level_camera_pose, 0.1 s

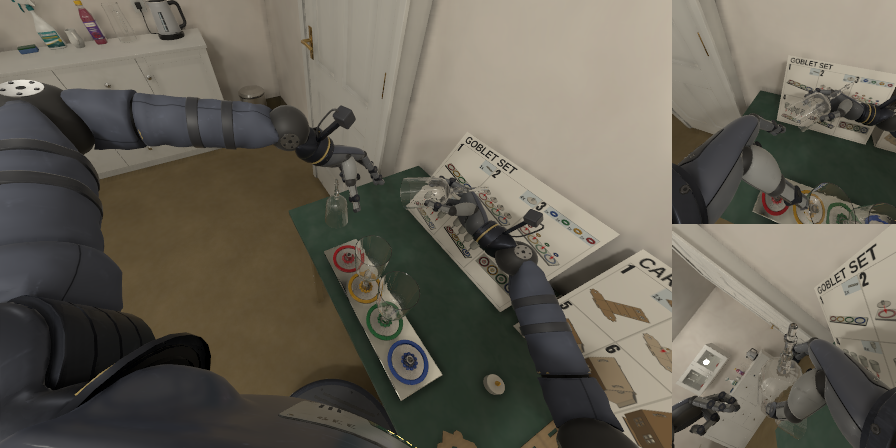R 238 428 440, -92 -4 39, 39 -1 92, 61, tips 15 8 125, 24 84 125, 6 84 125, -10 43 56, -22 42 51. L 72 390 402, 46 80 -38, -50 -12 -86, 96, tips 15 12 123, 23 -101 126, 6 -106 125, -10 -40 66, -21 -39 60. Base. Head 20 51. Camera 671, 0 78 62, 100 0 0
R560607360408496539539499592061t500500500i500500500m500500500r500500500l500500500 L518597351546580462450488414096t500500500i500500500m500500500r500500500l500500500 B500500500 E500500

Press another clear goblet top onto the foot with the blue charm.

R563602356410483539540500592046t502532495i499485499m500484497l501499501 L522598352556570456452485414096i500496498 E499500
